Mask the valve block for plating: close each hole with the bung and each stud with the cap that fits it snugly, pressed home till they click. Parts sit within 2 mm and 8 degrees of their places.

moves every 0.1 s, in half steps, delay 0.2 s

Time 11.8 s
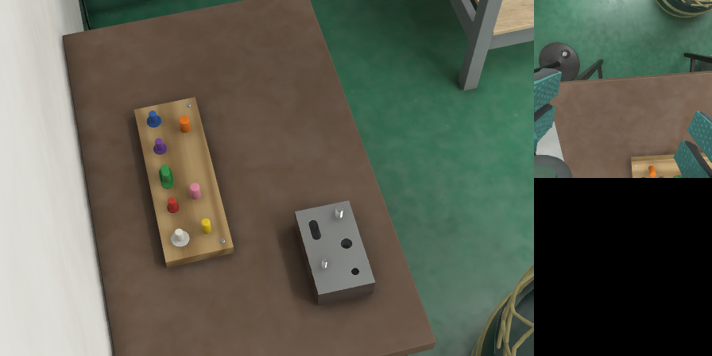C558 R533751513500600500487500401112e637633508

hold
R499500496
R499504492
R498508484500498500500
R496512474
R496518462500498500500
R497524450500496500500
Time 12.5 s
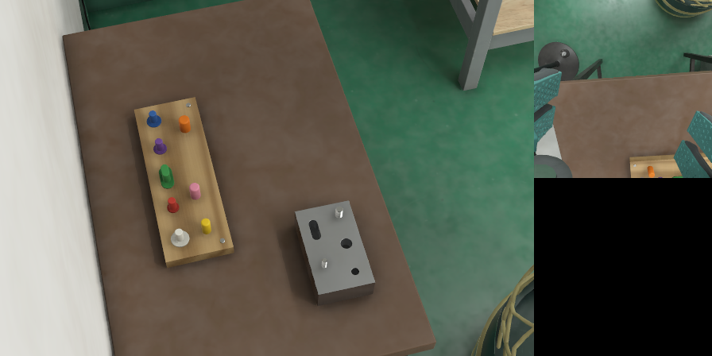C558 R532752511500600500488500401112e636633507

R495530440500496500500
R492534432500494500500
R491536427500494500500
R489536423500494500500
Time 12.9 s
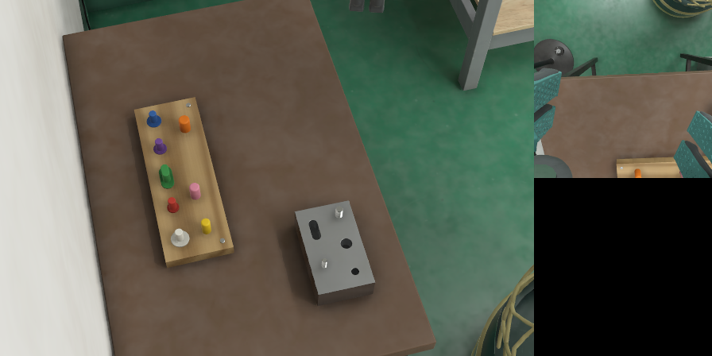C558 R532757501500600500490500400112e632633502

R490538419498494500500
R492542418498494500500
R490544421498494500500
R490544419498494500500
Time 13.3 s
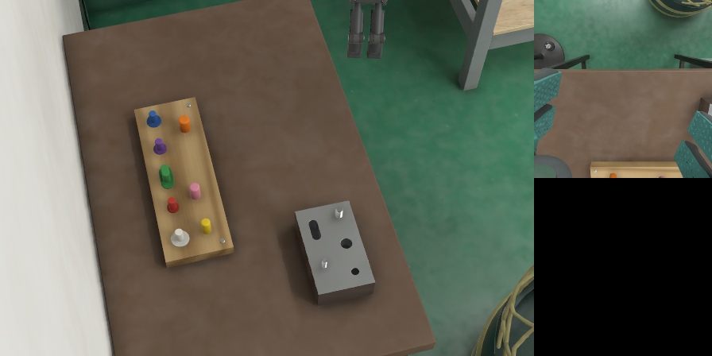C558 R529765484500600501495501400112e624634493

R490542421500494502500
R491540423500494502500
R490540421498494500500
R488542419498494500500
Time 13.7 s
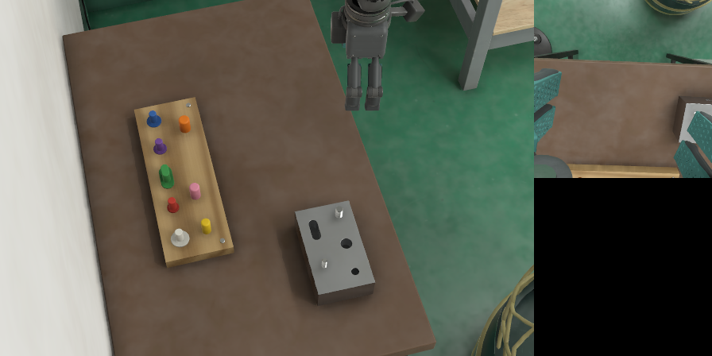C558 R528775467500600501499501400112e616637483

R488542417498492500500
R491542414
R492540416500494500500
R492540418500492500500
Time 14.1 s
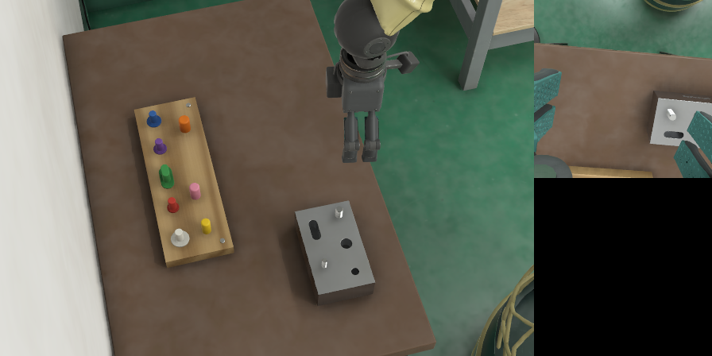C558 R525784450500600501504501400112e607641472

R493538422498494502500
R491536427498494502500
R492532432498494500500e469524468
R493530442e471524480
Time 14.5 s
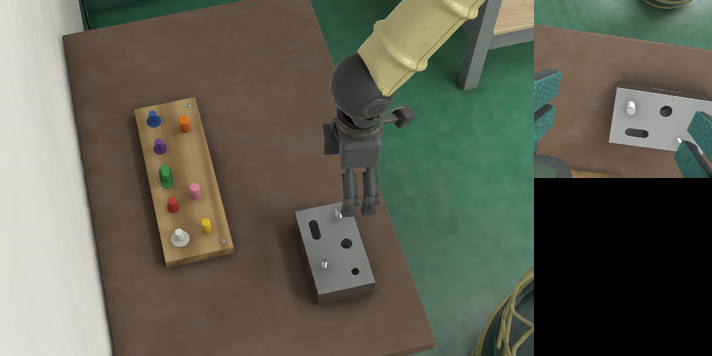C558 R524793432500600501509501400112e600646460

R493524454498496500500e471520498
R497516464e476516504
R498510472e486510498
R499508482e493506493
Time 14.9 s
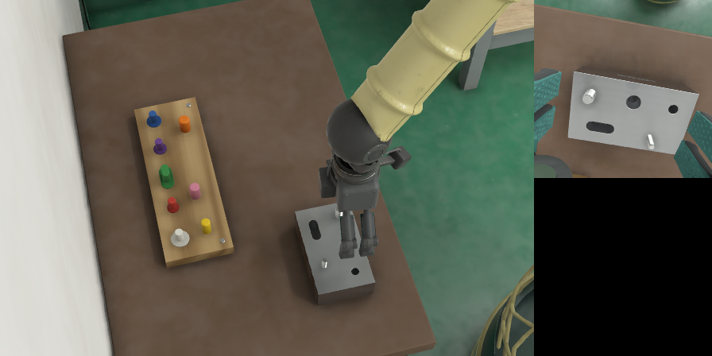C558 R523799420501600500512500401112e594651455

R499504490500498500500
R499500496
hold
hold
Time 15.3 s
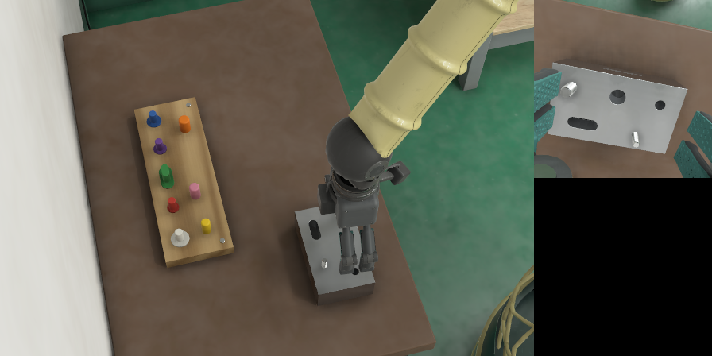C558 R522801415500600500513500401112e591653454

R498498500
R485494508
R470490515
R455484523
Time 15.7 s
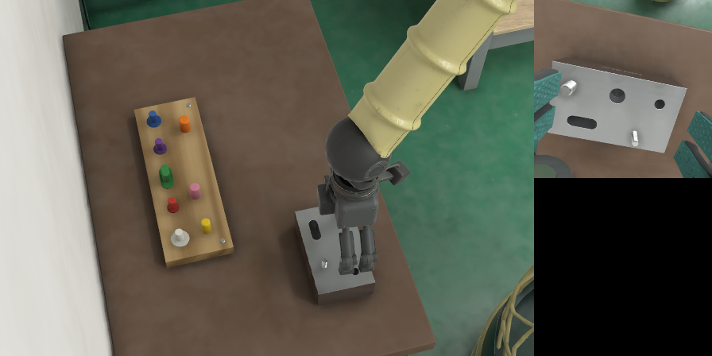C558 R522800415500600500514500401112e591653454

R447482526
R451484525
R462490518
R477494509
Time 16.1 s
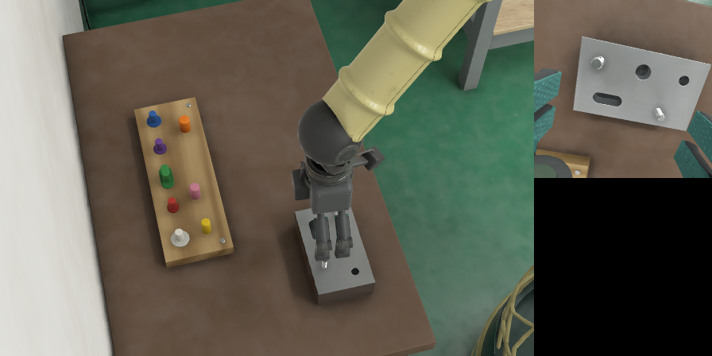C558 R512797420501600500514500401112e588654458

hold
hold
R502500500
R500500502
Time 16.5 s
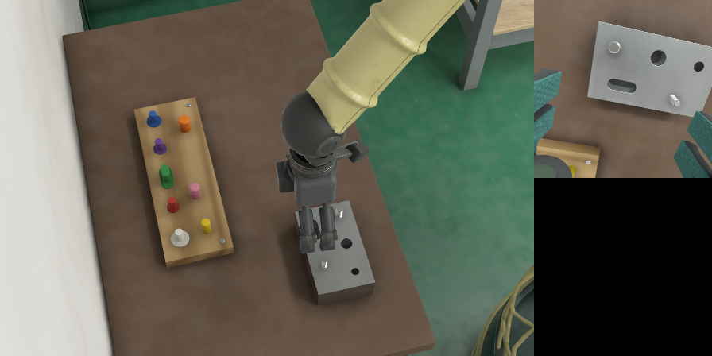C558 R508796422501600500514500401112e586656460

R491500505
R479500511
R459500520
R442500529
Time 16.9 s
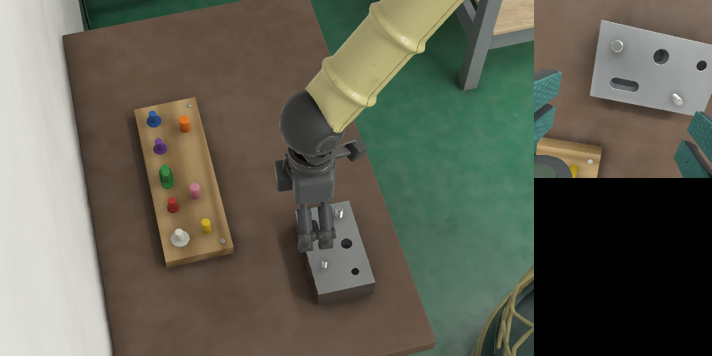C558 R507796422500600500514500401112e586656460

R431498539
R428498543
R425496539500498502500
R423496538
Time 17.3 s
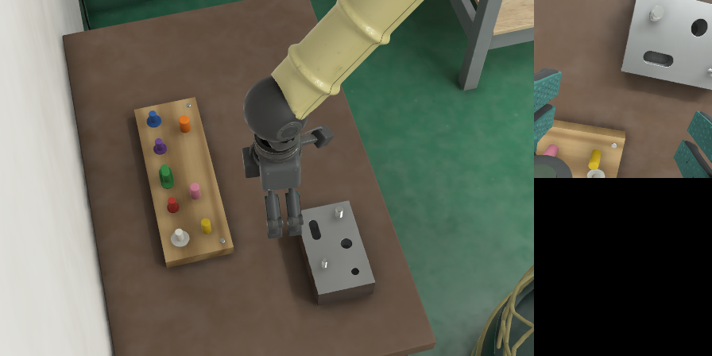C558 R494796429501600500514500401112e580660464

R423498538
R425500537
R429500537
R434498532
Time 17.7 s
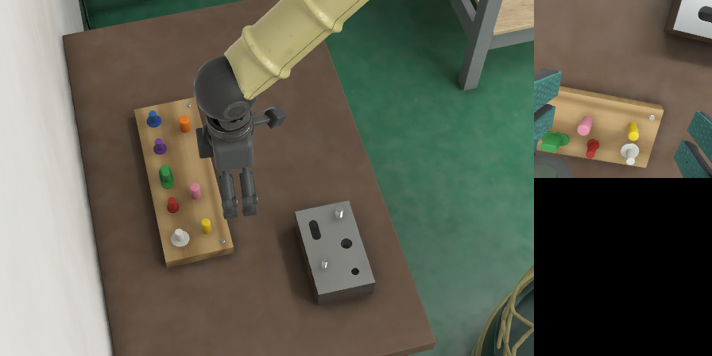C558 R477795437501600500515500401112e571668469

R451500523500498502500
R470502515
R487500506
hold
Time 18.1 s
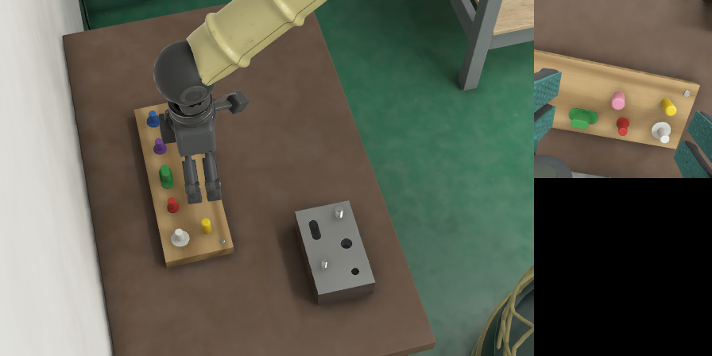C558 R464796443500600500515500401112e564676473

R500500500
hold
R500500502
R496500515e496504517
R492500529
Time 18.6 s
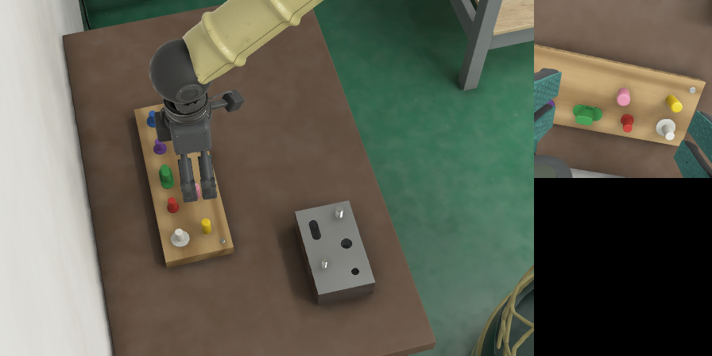C558 R463796444500600500515500401112e563677473

R487502548500498500500
R483504561500496500500
R479504566
R479504566500498500500
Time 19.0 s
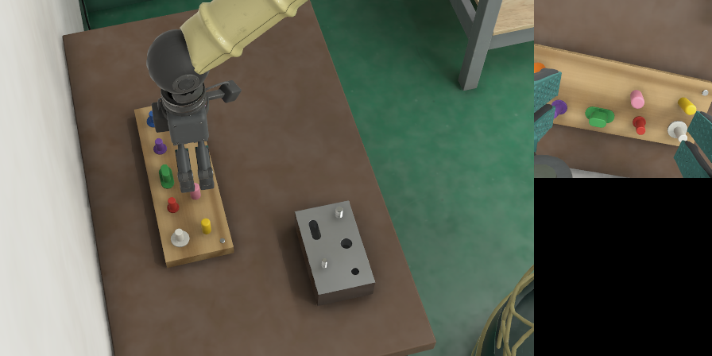C558 R462796450500600500516500401112e562678478

R484504555
R489504538500498500500
R495502519
hold
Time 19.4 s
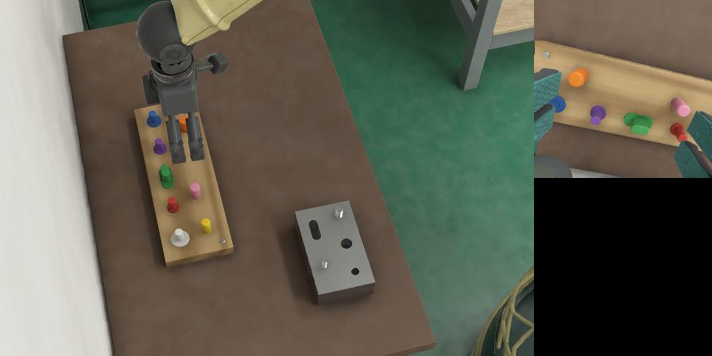C558 R457797463500600500518500402112e560681486

hold
hold
R501502504500500500492
R499506510500498500472
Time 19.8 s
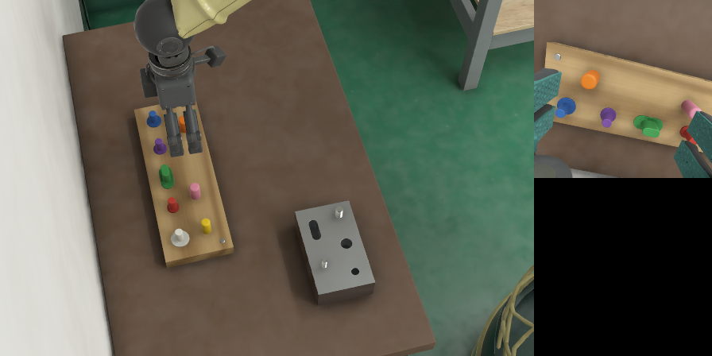C558 R456797466500600500519500402112e560682487

R498512516
R499518520500498500470
R500520524500498500500
R498520529500498500471
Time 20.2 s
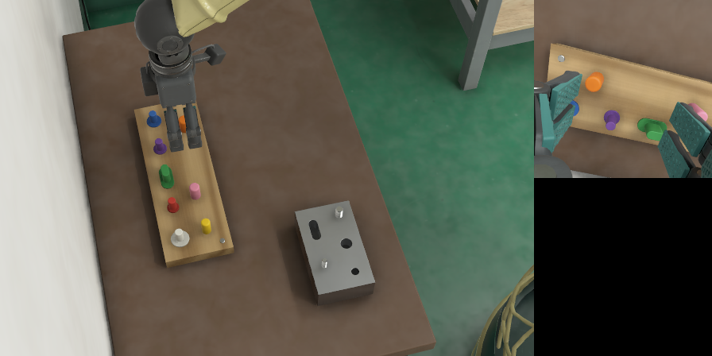C558 R456798468500600500519500402084e559683488

R498520529500498500500
R498520527500498500483
R499514520
R500508512
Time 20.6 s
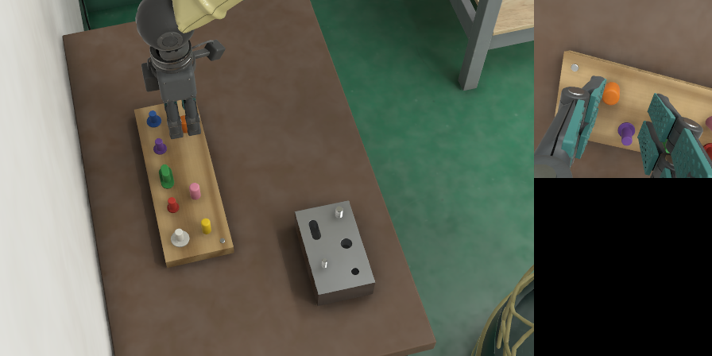C558 R456803474500600500521500402044e558685492

R501504506
hold
R500500500500498500500
hold
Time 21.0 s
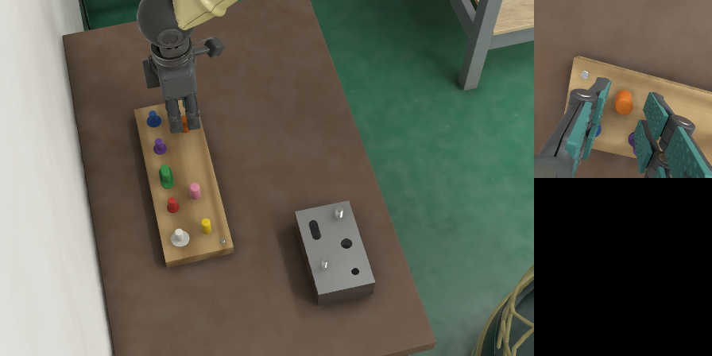C558 R456805477500600500521500402035e558686494

hold
R502502498
R502506498
R502512498
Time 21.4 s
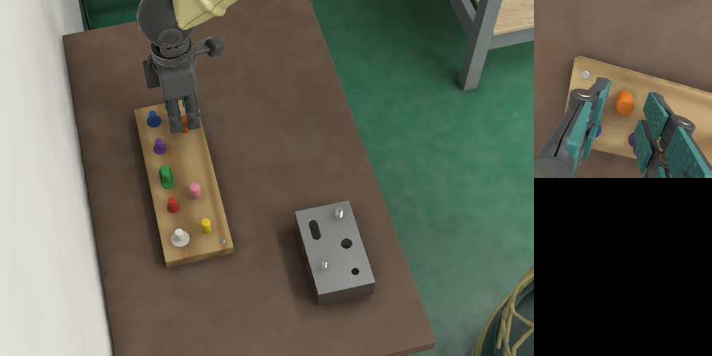C558 R456805477500600500522500403035e558687494

R500516498500500500497
R502518500
R502516500
R502514500
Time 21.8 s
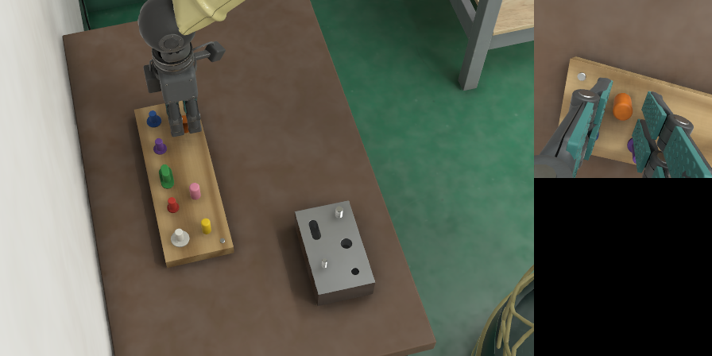C558 R456808477500600500522500403032e557688494

R502510500
hold
R500500500
R500500500502500500489
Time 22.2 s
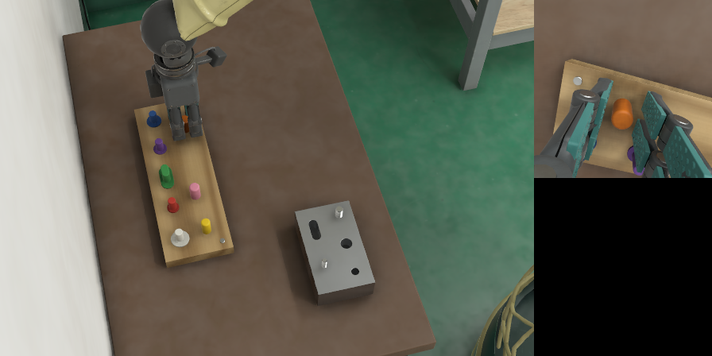C558 R456811477500600500522500403032e556689494

R500500500
R500500500500500500500
hold
hold
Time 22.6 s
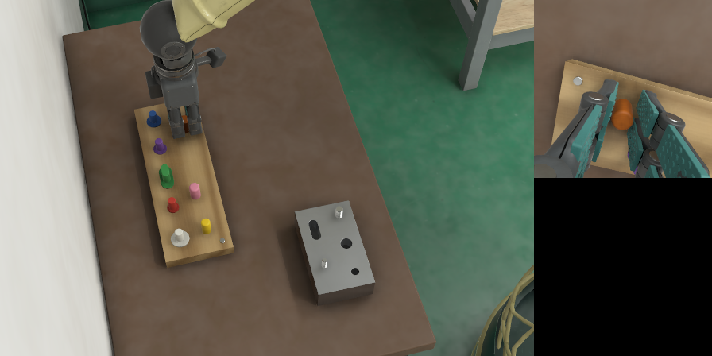C558 R456811477500600501522500403021e556689493

R500500498500500500478
hold
hold
hold
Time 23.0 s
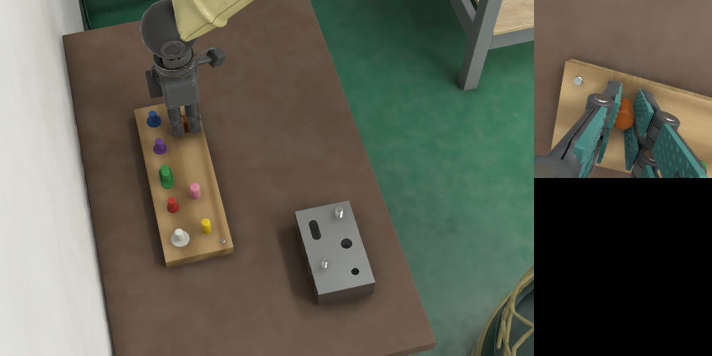C558 R456811477500600500522500403015e556689494

R502498500
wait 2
R500500500
hold
R500498500
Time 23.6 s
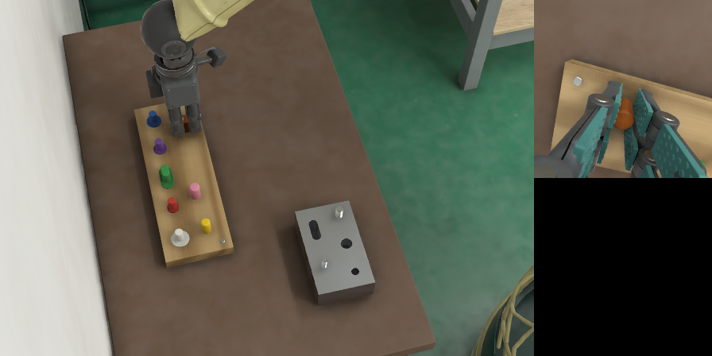C558 R456811477500600500522500402015e556689493

R500494500
R500486500
R502472498
R501458496
R505444493
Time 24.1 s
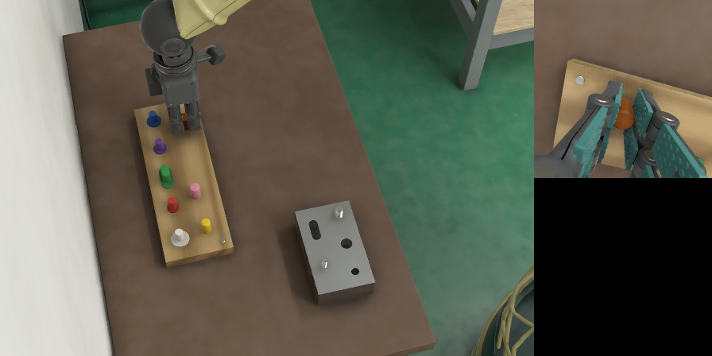C558 R456809477500600500522500402015e556688494

R512440486
R532448473e532454495
R556466457e539448488
R571484447e539446480
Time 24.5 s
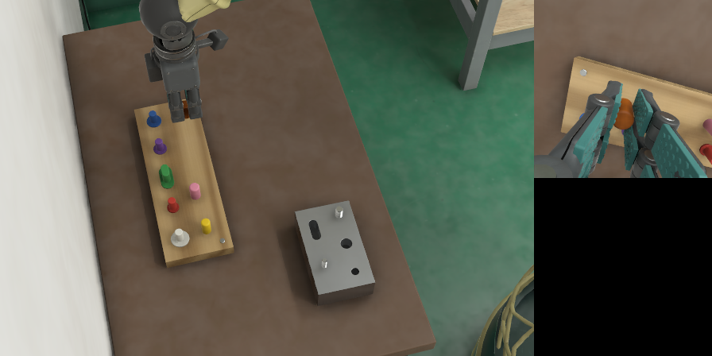C558 R458798475500600500522500402014e560682493

R574496442e537452474
R574502442
R573502445
R571500445
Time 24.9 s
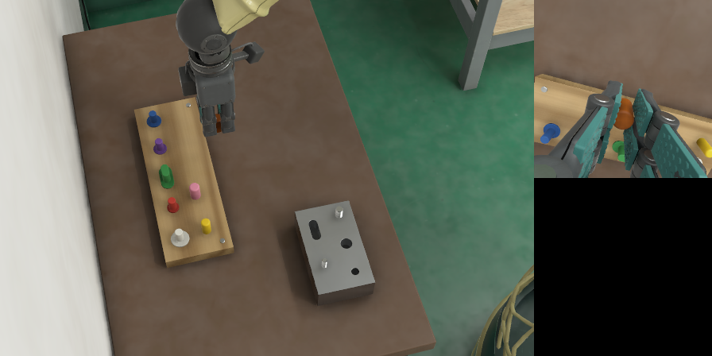C558 R473795464500600500522500403014e569671489

R571500445
R571502445
R572502443
R572500441
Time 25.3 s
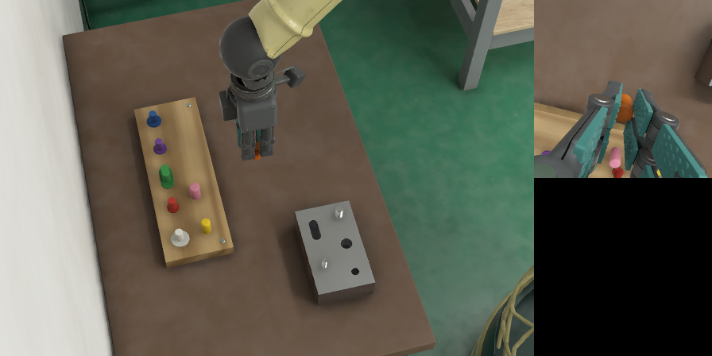C558 R489795452500600500522500403014e576662482

R572498441
R571498445
R570498451
R564500456
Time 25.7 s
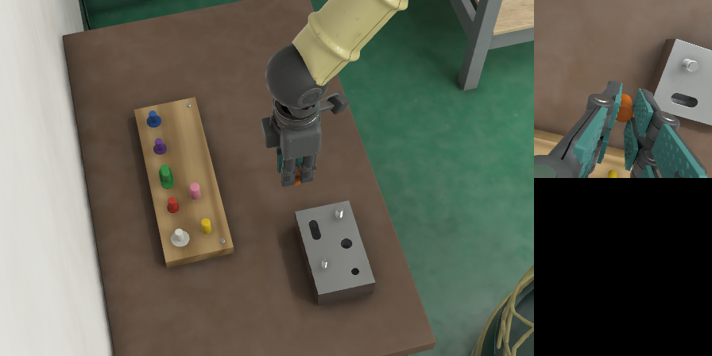C558 R505796440500600500522500402015e584655474

R557502461
R542512470
R527518478
R512518488
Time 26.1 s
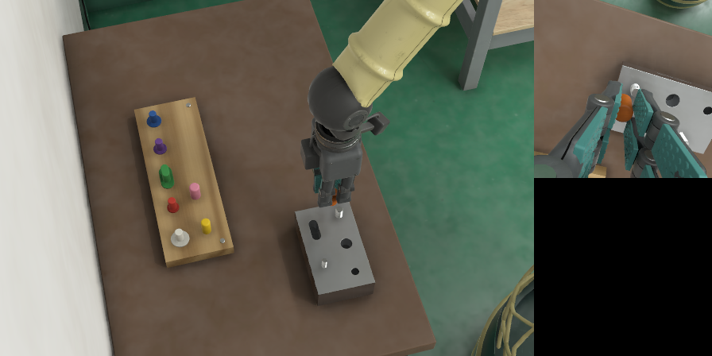C558 R518796431500600500522500403015e591651467

R504514497
hold
hold
R500506502e494504511
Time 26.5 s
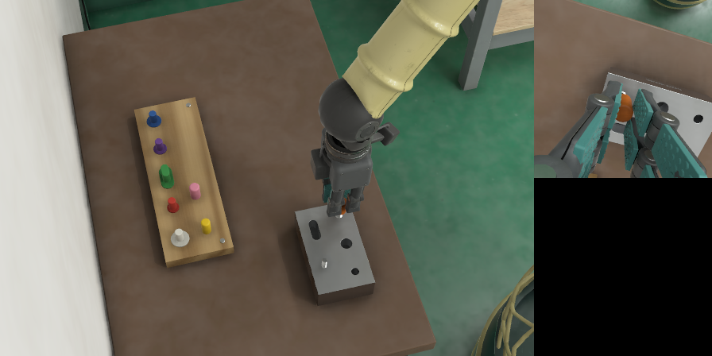C558 R520798429500600500522500402015e592651464

R498502502
R498500502
R498500502
R498498502
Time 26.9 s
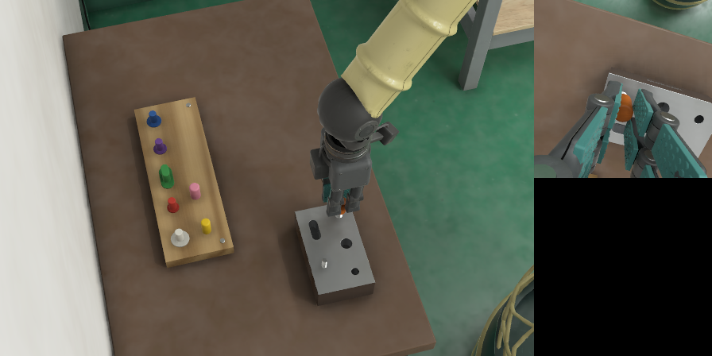C558 R520798429500600500522500403015e591651465

hold
hold
hold
hold
